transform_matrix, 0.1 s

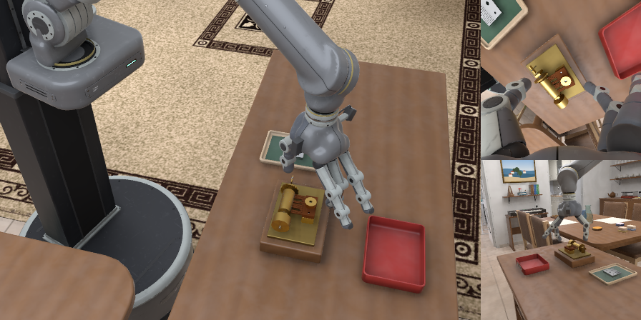R 714 19 126, -1 0 -100, 95 -33 -1, 102, tips 0 -69 176, 30 124 157, 0 56 178, -30 124 157. Camera 977 -684 898, -38 61 -69, 85 53 0
matrix: 0.327 0.945 -0.005 0.714 0.945 -0.327 0.003 0.019 0.001 -0.006 -1.000 0.126; gripper: 0.102; thumb: 0.000 -0.069 0.176; index: 0.030 0.124 0.157; middle: 0.000 0.056 0.178; ring: -0.030 0.124 0.157

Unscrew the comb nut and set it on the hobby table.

matrix: 0.471 0.882 -0.002 0.716 0.882 -0.471 -0.004 0.018 -0.004 0.000 -1.000 0.125; gripper: 0.084; thumb: 0.000 -0.060 0.176; middle: 0.000 0.044 0.178
